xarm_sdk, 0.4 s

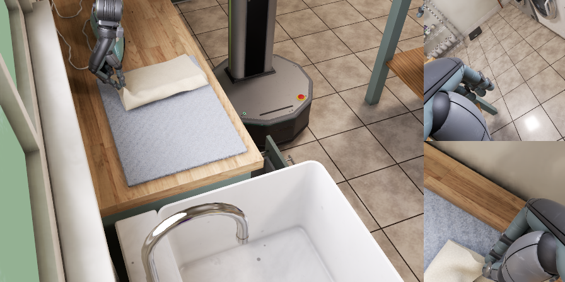R 536 -765 922, 18 35 -92, 8 -94 -34, 0, tips 18 46 149, 20 61 149, 7 54 74, -12 51 67, -26 50 61. L 729 265 1006, 0 0 -100, -100 0 0, 114, tips 18 13 147, 25 -124 148, 5 -124 149, -15 -125 145, -33 -123 122. Camera 1721 -848 1879, -64 21 -73, 34 94 -3
right.set_servo_cartesian([535.9, -764.8, 922.3, -159.5, -11.5, 0.8])
right.set_gripper_position(0)
right.move_thumb(17.6, 45.7, 148.5)
right.move_index(20.3, 60.7, 149.4)
right.move_middle(7.4, 53.5, 74.1)
right.move_ring(-12.4, 51.0, 66.9)
right.move_little(-26.1, 49.6, 60.7)
left.set_servo_cartesian([728.7, 265.2, 1005.5, 179.9, 0.1, -90.0])
left.set_gripper_position(850)
left.move_thumb(17.9, 12.6, 147.0)
left.move_index(25.1, -124.1, 148.4)
left.move_middle(4.8, -124.5, 149.1)
left.move_ring(-14.9, -125.3, 144.6)
left.move_little(-33.4, -122.9, 122.4)

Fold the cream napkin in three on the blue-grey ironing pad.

right.set_servo_cartesian([512.5, -768.6, 905.9, -155.4, -14.6, -1.7])
right.move_thumb(19.4, 58.4, 145.0)
right.move_index(21.8, 49.9, 145.9)
right.move_middle(7.4, 53.6, 74.0)
right.move_ring(-12.6, 51.4, 66.7)
right.move_little(-25.6, 49.6, 60.5)
left.set_servo_cartesian([728.8, 265.2, 1005.7, 179.9, 0.1, -90.0])
